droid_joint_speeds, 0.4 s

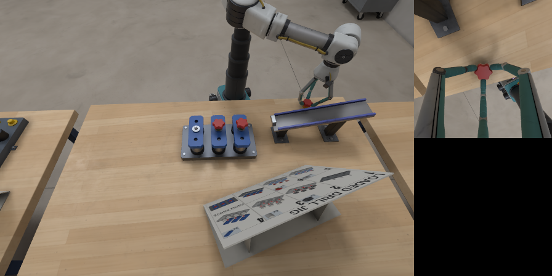R joints 78 4 -90 54 -100 82 23, 601 93 35, 0 0 -100, -89 -46 0, 37, tips 0 -24 198, 23 13 199, -21 13 199. Torso joints 429. Base. Camera 1067 -494 679, -53 12 -84, 26 96 -3

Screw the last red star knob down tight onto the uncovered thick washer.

[0.10, 0.03, 0.04, 0.08, 0.05, 0.11, 0.03, 0.87, 0.000, 0.000, 0.000, -0.001, -0.002, 0.000, -0.002, -0.002, 0.001, 0.000, 0.000, 0.000, 0.000]
